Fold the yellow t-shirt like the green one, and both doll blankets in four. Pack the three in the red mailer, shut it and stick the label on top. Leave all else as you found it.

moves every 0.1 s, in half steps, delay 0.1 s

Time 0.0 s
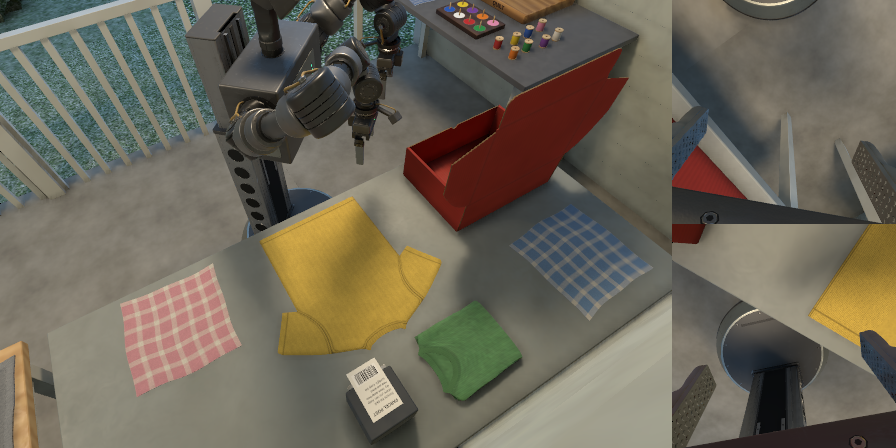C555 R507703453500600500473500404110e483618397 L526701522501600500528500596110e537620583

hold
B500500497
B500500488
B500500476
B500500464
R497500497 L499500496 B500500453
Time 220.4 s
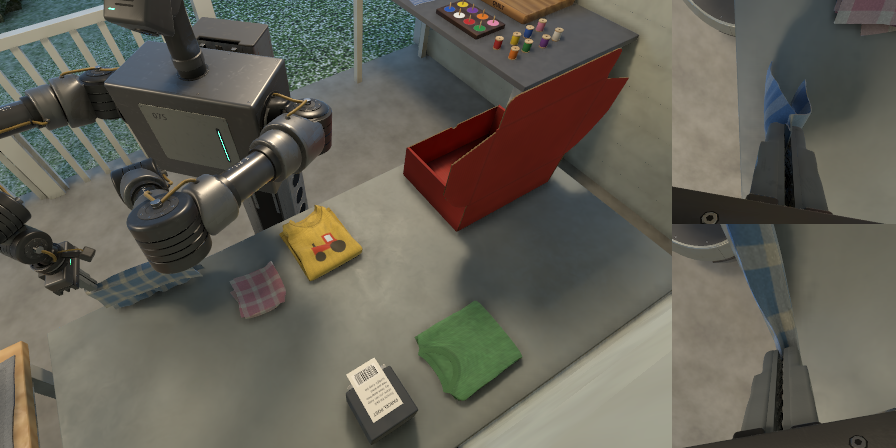C555 R333719354508600505534502406002e281628383 L386718374491600499535503406003e427626330

R517526457507500503500 L517526457511500504500
R517526457505500503500 L516526455512500506500e571548463
R515526459505500503500 L515526459512500506500e570552467
R514528464505500503500 L516528461509500504500e560546476
R512528464505500503500 L515530466509500504500e553534481
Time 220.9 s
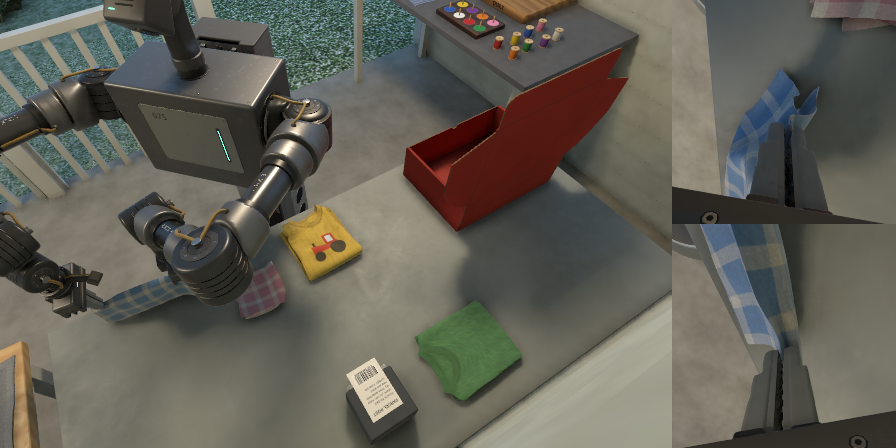C555 R337725344506599510535508406002e291632374 L389725364488599509535513407002e443637321

R511530467504500501500 L513530466509500504500
R511530467504500501500 L513530468509500504500
R513530468505500503500 L513530466507500503500
R513530466 L513530468509500504500
R513530466505500503500 L513530466509500504500
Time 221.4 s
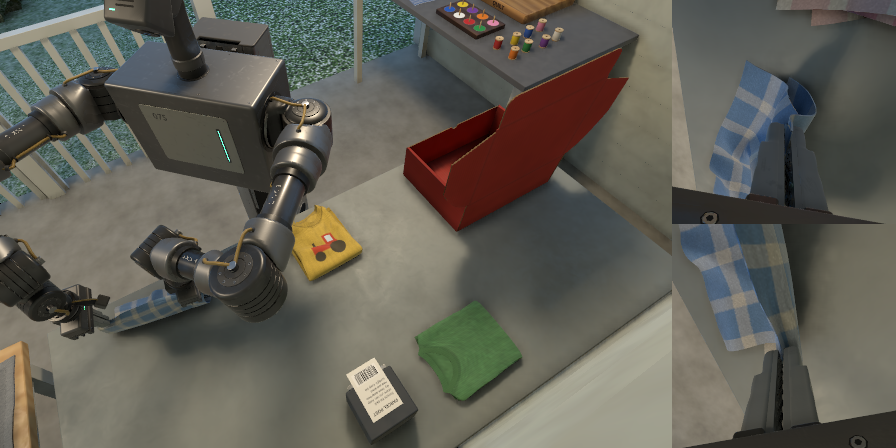C555 R340733336504599515535513407002e300637366 L393733355485597517534521408002e455645317

R513530466505500503500 L513528466509500504500
R513528466507500503500 L513528466509500504500
R513528466505502503500 L515528466512500506500
R513528466505502503500 L513528466512500506500
R513528466507500503500 L515528466511500504500
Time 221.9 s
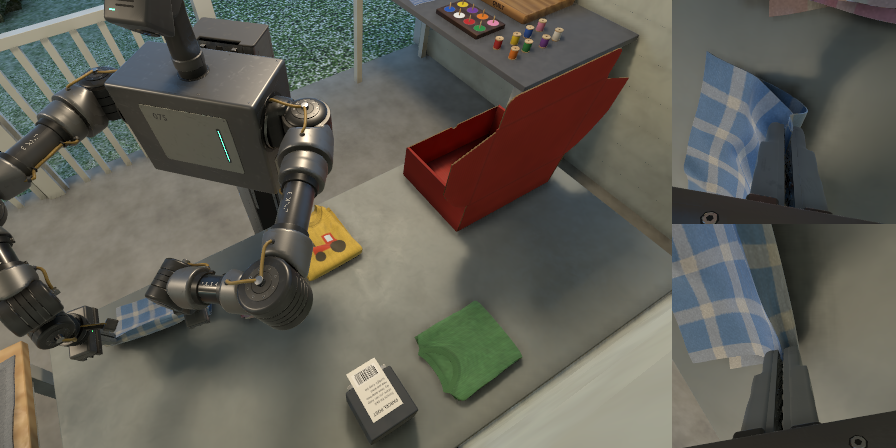C555 R343740327502598520534518408002e313643360 L396740347482595525533530410002e464652316

R513528466507500503500 L513528466511500504500
R511528467507500503500 L513526466511500504500
R508522473505500503500 L510522473509500504500
R508516480 L508516480507500504500
R504508489500500502500 L504508489
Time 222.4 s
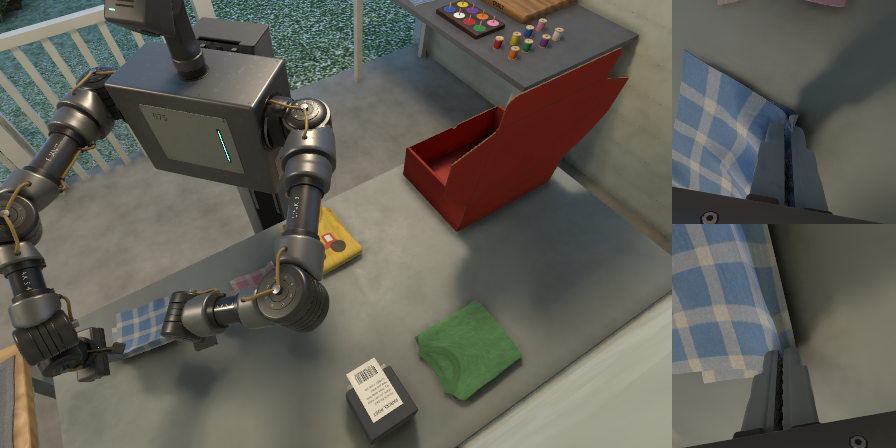C555 R346747319501597526534524409002e330651355 L399747339479592534532539414002e470657316

L501502498
R500500500
hold
hold
R501498496498500499514 L501500496498500499514
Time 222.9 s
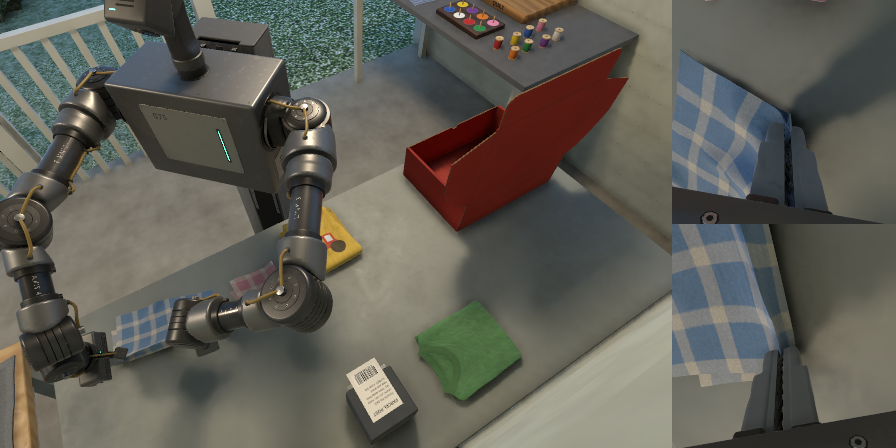C555 R346748318500597526533524409002e334652354 L399748337478591535531541414002e471658316

R502498491496500499500 L504498491493500496500
R503498487493500497500 L505496486486500495500
R505496486491500496510 L505496486484500493524
R505496486489500496500 L505498486482500494500
R505496486489500496511 L504498489482500492532
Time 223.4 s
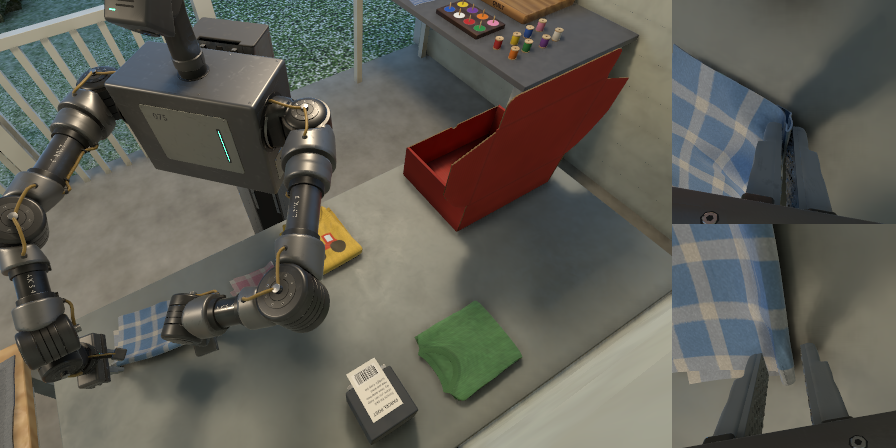C555 R347747315502598521534519408026e332652354 L400747334481594527533532411013e470656316

R504498489489500496500 L504500491482500492500e477478499
R504498491489500496509 L502500491482500494512e475482500
R503502493488500494500 L502500491480500492500
R503504495488500494500 L501502496478500493500
R501510496486500495500 L501506498475500491500
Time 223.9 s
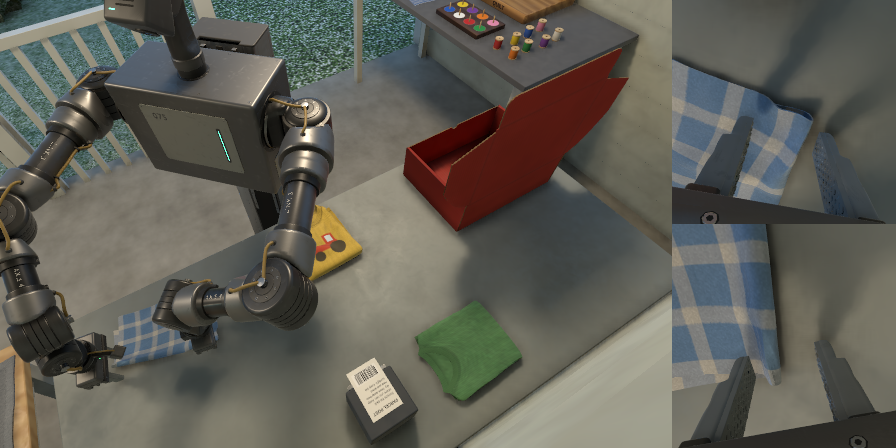C555 R348747312505599511534509407046e325650356 L401747332487599511534515407047e465652316

R501512496486500495500 L501508496475500491500
R504510491489500496500 L504506491482500494500
R508504482495500497505 L505502486493500497504
R512500471 L510502481
R515500466 L511502477
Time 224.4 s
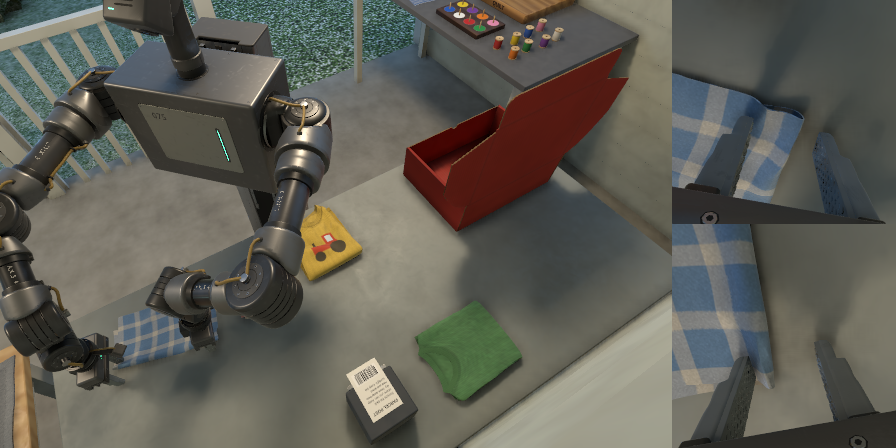C555 R349749310508600503534500406047e319651358 L402748330492600497535500406047e459651316

R515500466500500500497 L511500475
R510500471 L507498478500500500497
R506498480 L505498486
R504496489 L503498493
R501490496 L501490496
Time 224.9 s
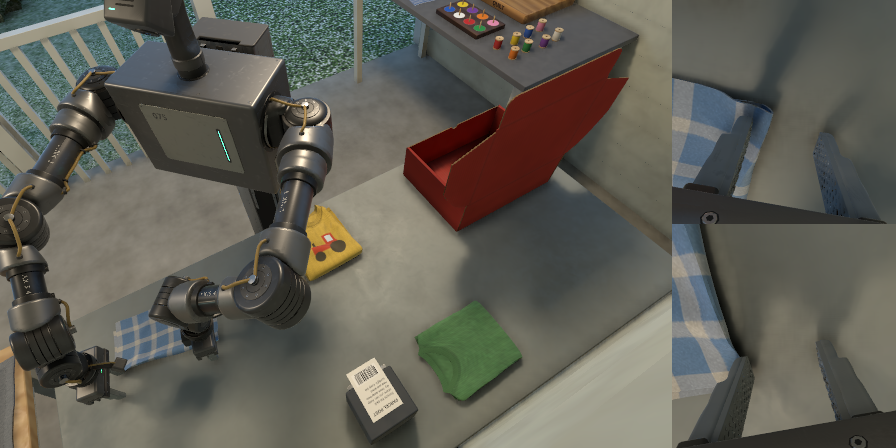C555 R352749303509600504535500406048e330653355 L404749325492600498535501406048e462650316

R501482498 L500482498
R500472500 L500474500
R500466500 L500470502
R500464500 L500466500
R500466500 L498468500
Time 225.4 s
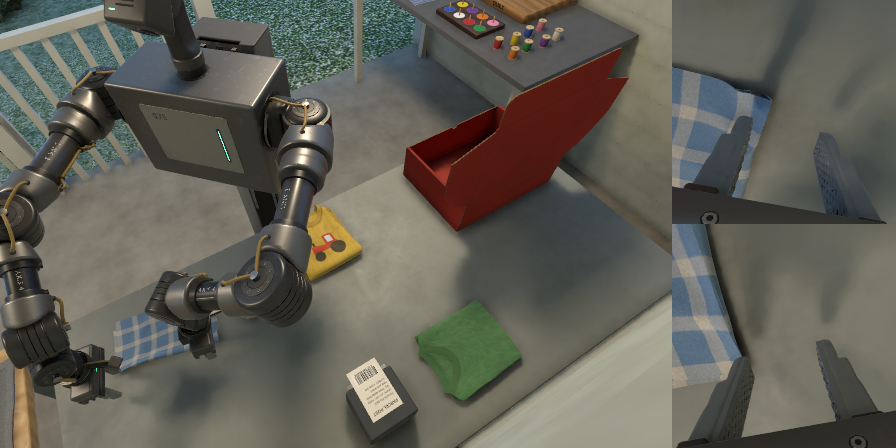C555 R352743302508600503534500406048e329650355 L404743325492600497535501406048e463647316

R498470500 L500472500
R500478500e496488501 L500480500500502500500e498478500
Re500488500 L500488502
R500496500500502500500
hold
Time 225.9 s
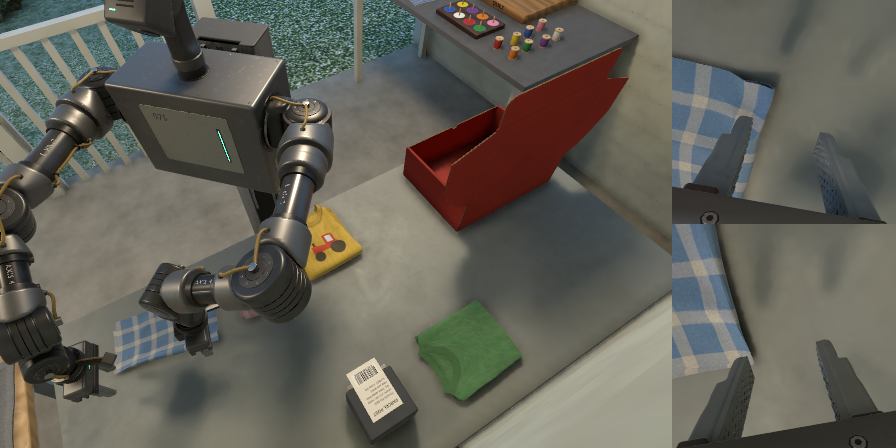C555 R352738302508600503534500406048e328646355 L404738325492600498534501406048e464642316

hold
R500496502500502500500 L500496500500504500500
R501490504500506500500 L500492500500508500500
R499488506500510500500 L498488500500510500500
R498488509500510500500 L499488502500510500500
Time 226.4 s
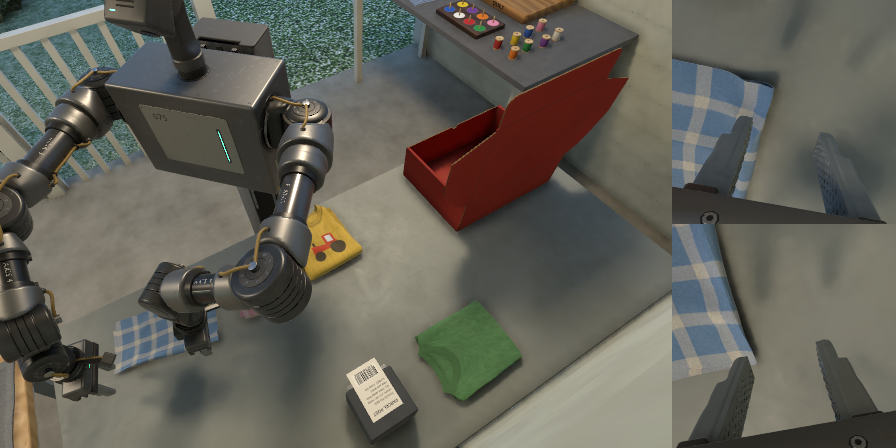C555 R352737303508600503531500405048e327644355 L404737325492600498531501405048e464641316

R498488509500510500500 L497488503500510500500
R498488511500510500500 L497490503500510500500
R497490515500510500500 L497490503500510500500
R496490517500510500500 L497490503500510500500
R496490519500510500500 L495490503500510500500
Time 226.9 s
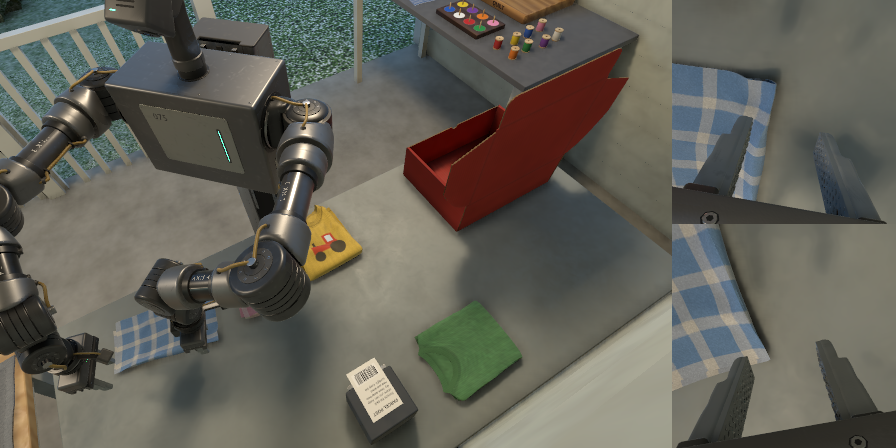C555 R351734306509600502523500403048e322643356 L403734325491600499522501403048e463639316

R496492519500510500500 L495492505500510500500
R497492523500510500500 L495492505500510500500
R495492524500510500500 L495492505500510500504
R496492526500510500500 L493492506500510500500
R494494528500510500500 L493494506500508500500
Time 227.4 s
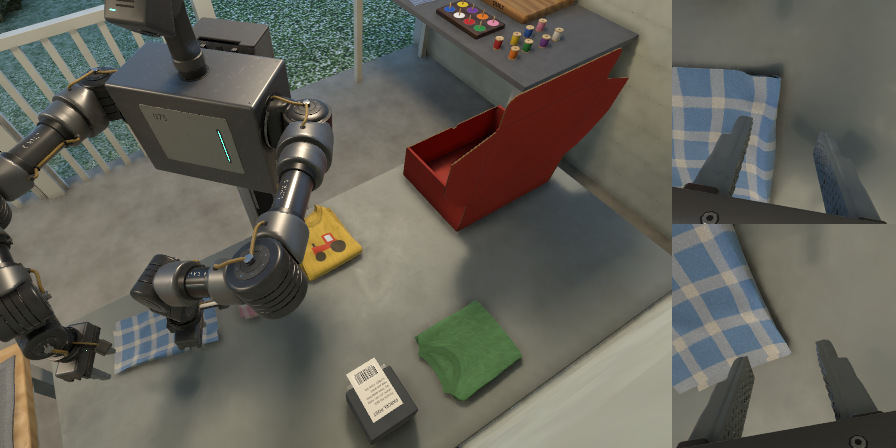C555 R350732311509600501514500401048e315641359 L402732326491600499514501401048e462637316

R497494530502510500500 L493494506500508500500
R495494532502510500500 L493494504500510500504
R496494534500510500500 L491494506498510500504
R494496536500508500500 L491494506498510500504
R492496537500508500500 L492494508500510500500
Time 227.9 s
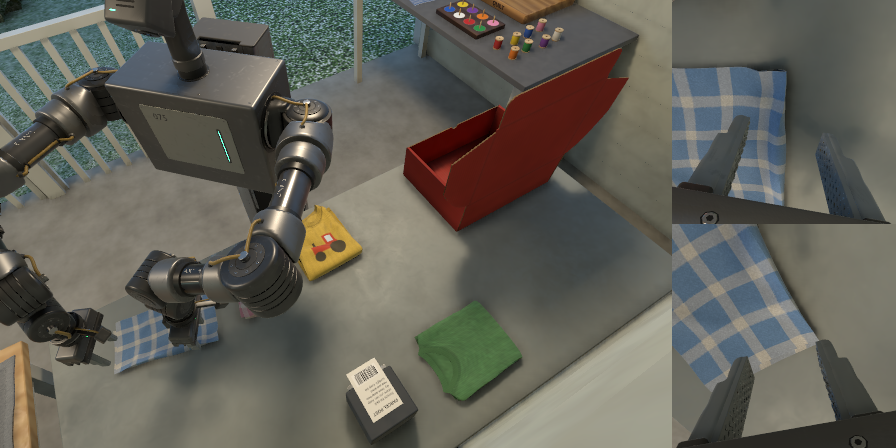C555 R349731318509600500505500400048e308641362 L400731328491600500506500400052e461636316

R493496539502510500504 L491496506500510500500
R495496538500510500500e471494517 L491496506500510500500
R495498540500510500500 L489498507500510500500
R493498541500510500500 L490498509500510500503
R493496541502510500497 L490498509500510500500
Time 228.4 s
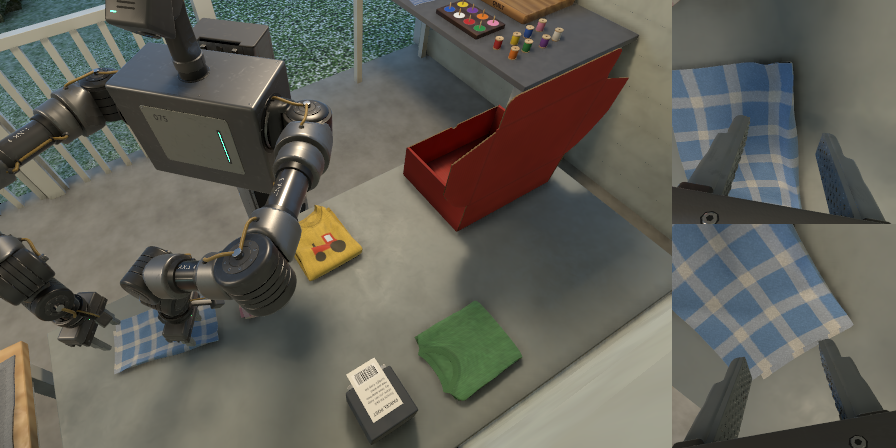C555 R348730328508600499497500400052e300640366 L398730329491600500497500400055e458635317

R494498534502508500500 L491498506500508500495
R496500526500506500500 L495500503
R497500515 L499500502500502500500
R499500506
hold
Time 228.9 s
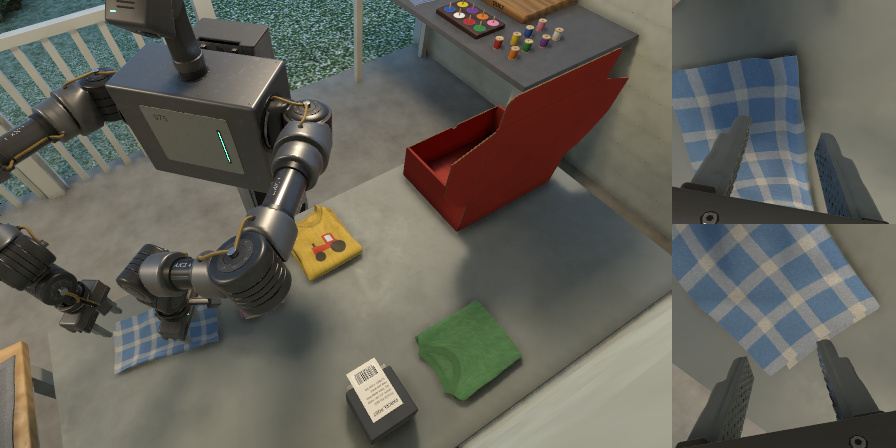C555 R346730335509600499492500400049e295641370 L396730331492600501492500400050e456635317

hold
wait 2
R504500507500506500500 L495500495500508502500
R508500515500516500500 L489500488501516504500
R511502522500526500500 L484500483504524507500e506498499
R517502527500532500500 L481502480504530509500e506496499
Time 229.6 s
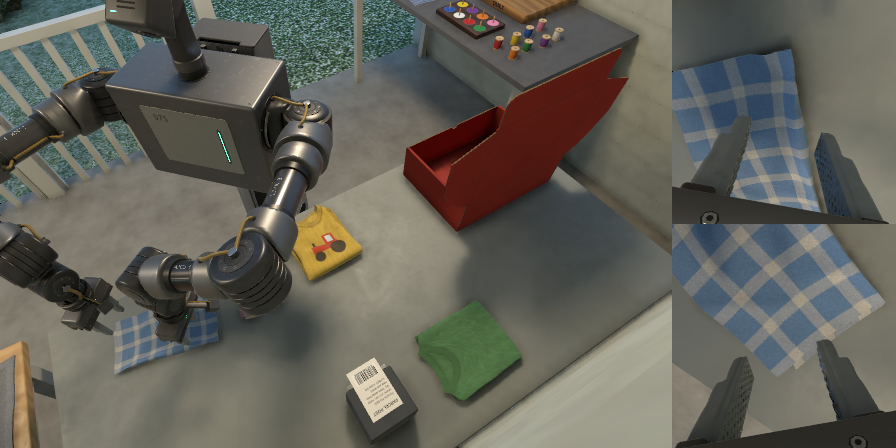C555 R347730336508600498485500401049e294641370 L395730329490599502485500401050e457635317

R519504528500534500500 L477504479505536511500e506500499
R519506528500536500500e503498497 L475504481505538513500e504508499
R518506525502536500500e507484494 L476504483505536513500
R520504522502536500500 L476504485503536512500
R521508520500536500500 L476508487503536512500
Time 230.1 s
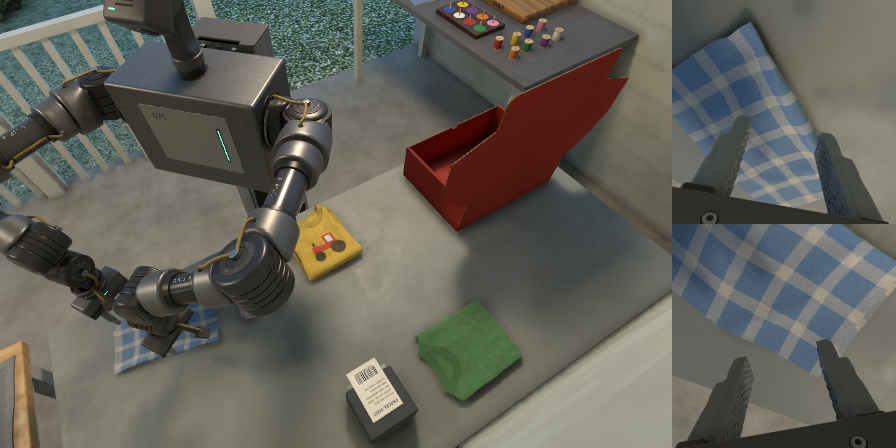C555 R352731343508600496456500410049e295641370 L389731324483598511456502410050e457636317

R523510517500536500500 L474508487503536512500
R524508513500536500500 L473508490504536509500
R525508511500536500500 L473508492503536505500
R527512508500536500500 L472512496500536502500
R530516507500538500500 L469514499499538502500
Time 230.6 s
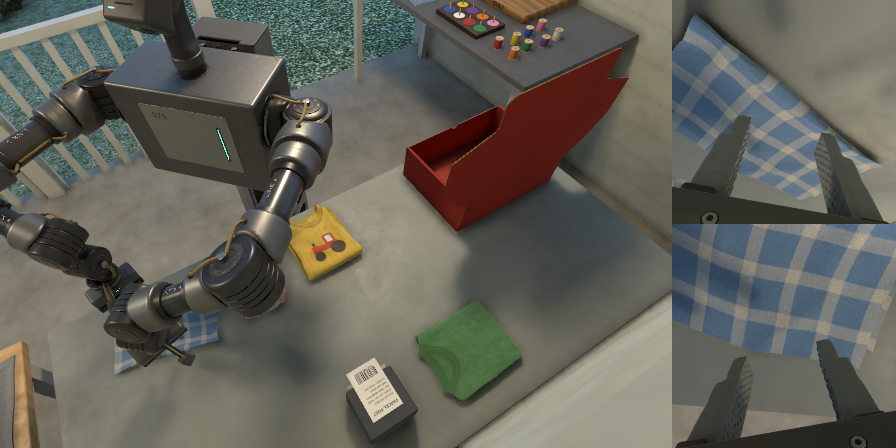C555 R357733346506600494430500428049e298643367 L383733322481596520430501428050e453638317

R531518503500538500500e529514483 L466516504500538500500
R531520501500538500500e536500479 L468518505500538500500
R527522500500538500500e536494479 L471522507500538500500
R523524501500538500500 L477524505498538500500
R514522499500534500500 L484524504498532500500
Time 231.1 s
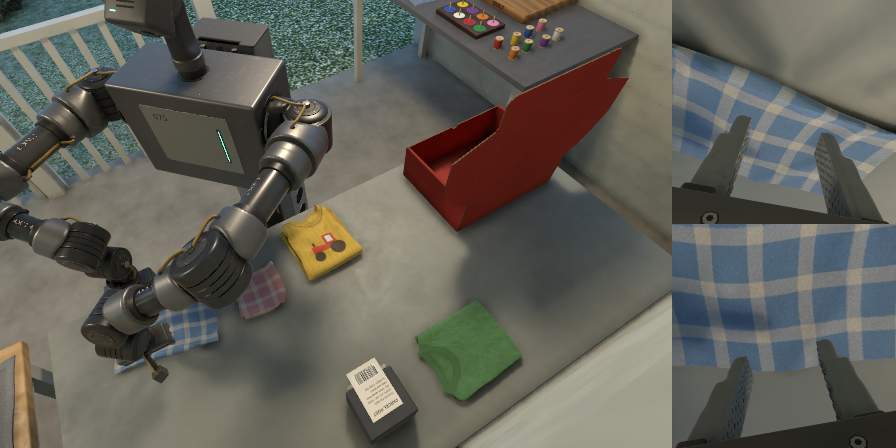C555 R365738347504600493411500455049e307645363 L375738323488596525410500455050e439640322

R506528501500526500500 L493528504500526500500
R502534501500516500500 L497534503500516500500
R502538500 L500538500
R500534500 L502536500
R500526500e502512500 L502526500
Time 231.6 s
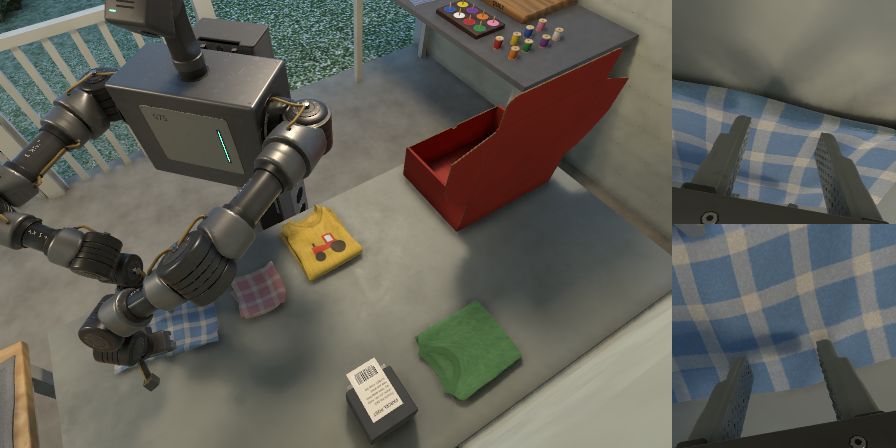C555 R366746347503600492405500470049e310651361 L373746323492596526404500470050e431645325

Re500502500 L500514500
R500504502
hold
hold
hold
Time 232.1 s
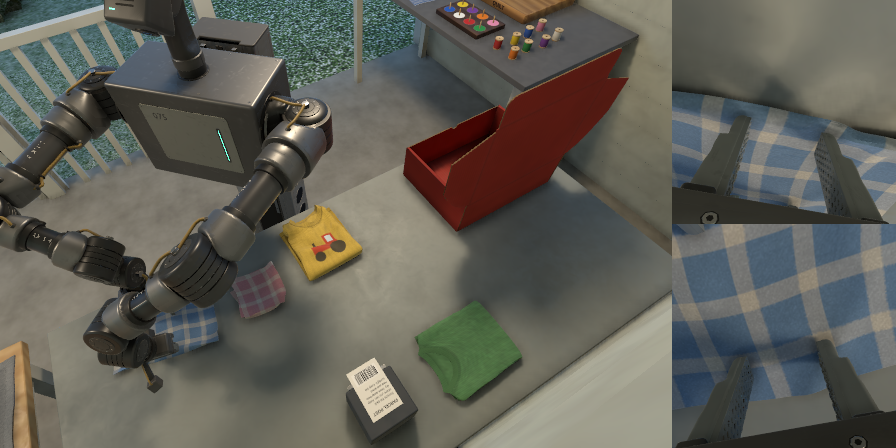C555 R366749347503600492405500470049e310653361 L374749323492596526405500470050e430647326

hold
R500500500 L500500502
R500502500 L499504502
R500504500 L499506502
R500506500 L499508502
R502506500 L500508502
R502504500 L500508502
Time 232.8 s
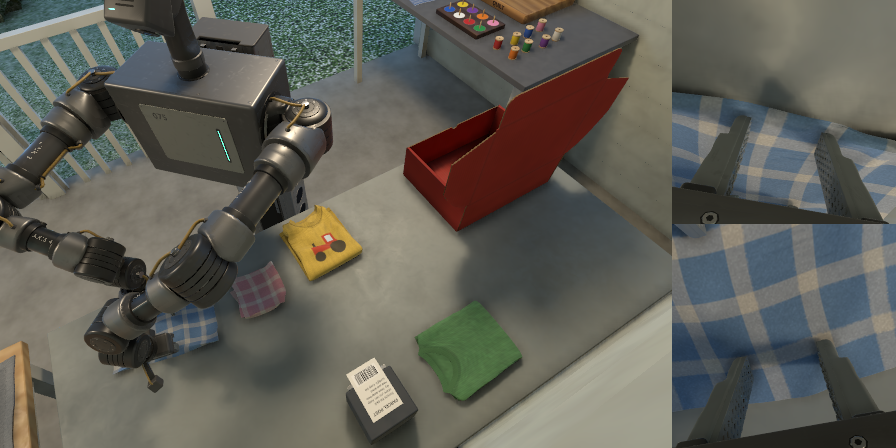C555 R366750347503600492405500470049e310654361 L373750324492596526405500470050e430648326

R500504498 L501508504
R500506498
hold
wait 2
R500502500500500500495 L500508502502500500494
hold
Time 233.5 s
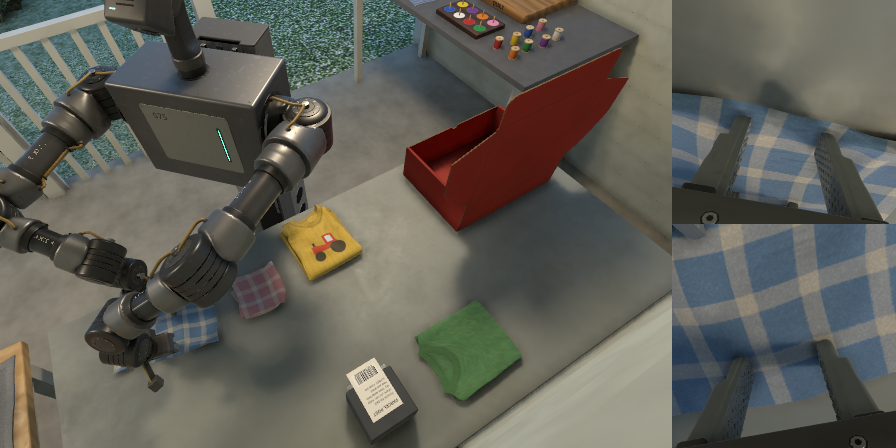C555 R366750347502600492405500470049e311655361 L373750324492596526405500470050e430648326

R500504500500500498495
L500508502500500500500
R500506500500500500494 L500508502500500500495
hold
hold
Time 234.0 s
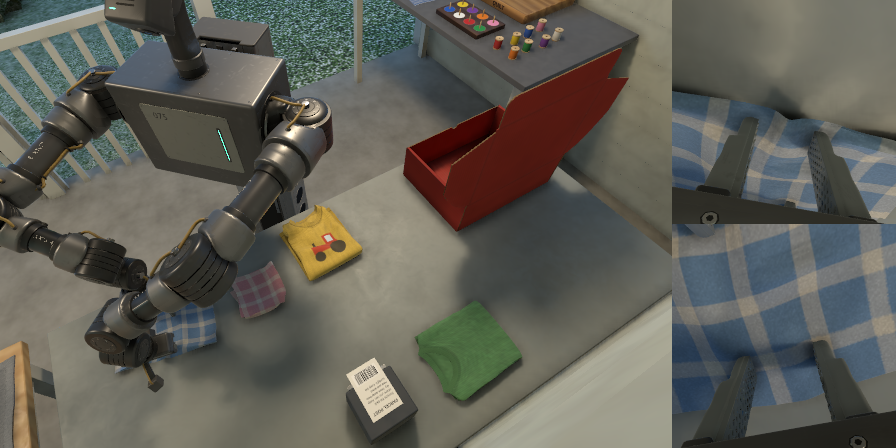C555 R366750347503600492405500470044e310655361 L373750324492596526405500470039e430649326

R500504498
R500504498500500500495 L500508502500500500495
hold
R500506500500500500495 L500508502500500500494
hold
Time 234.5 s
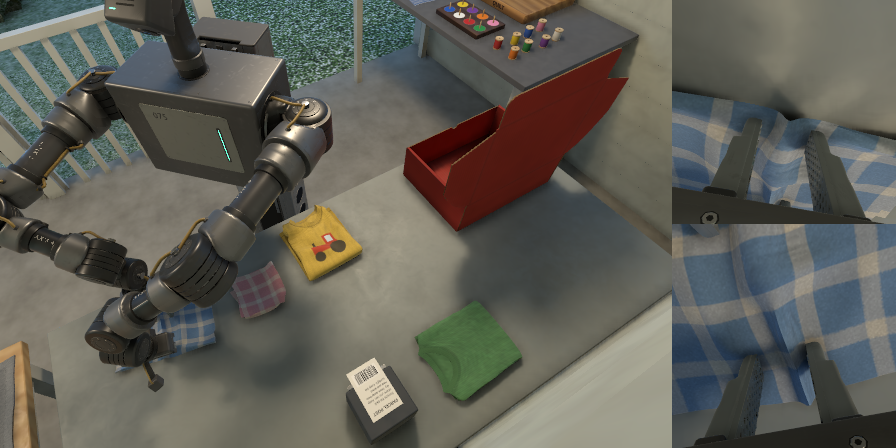C555 R366750347502600492405500470034e311655361 L373750324492596526405500470034e430648326

R498506500500500500495 L500508500502500500495
hold
R498504500502500500495 L500508500500500500495
hold
R500506498500500500495 L500508500500500500494
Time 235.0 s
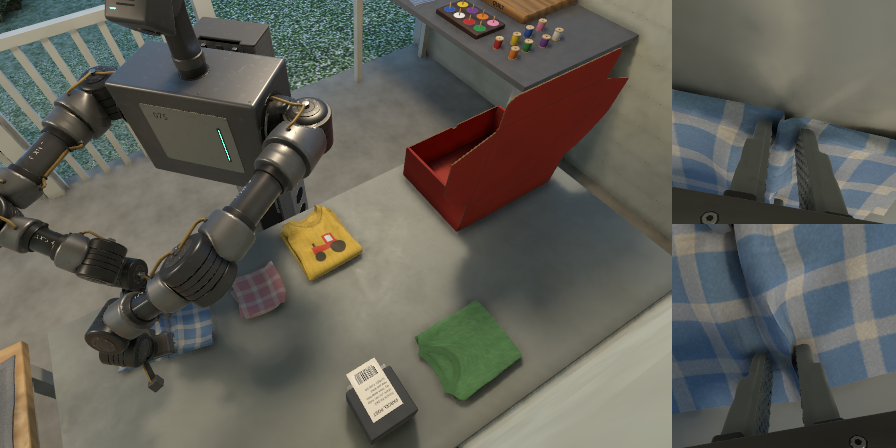C555 R366750347503600492405500470019e311655361 L373750324492596526405500470020e429649326

hold
R500506500500500500495 L500508502500500500495
hold
R500506500500500500497 L502508500502500500496
hold
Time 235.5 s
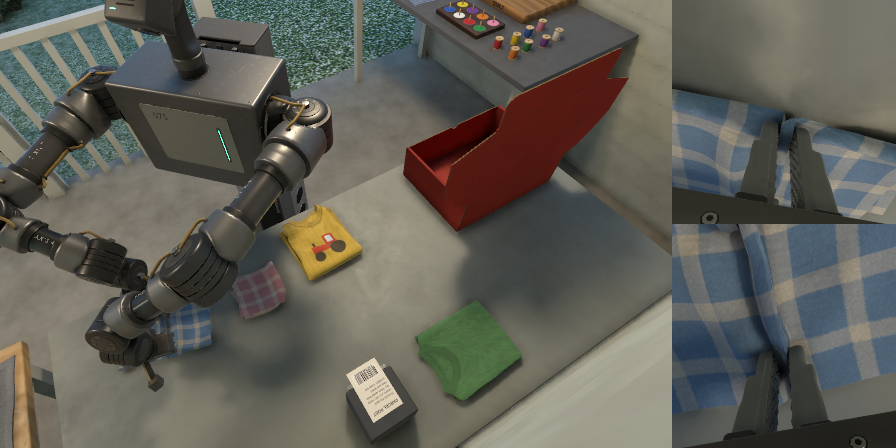C555 R366750347502600492405500470010e311655361 L373750324492596525405500470011e430648326

R498506500500500500495
hold
hold
hold
R500504500
hold
R500506500
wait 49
R500494500 L500498502
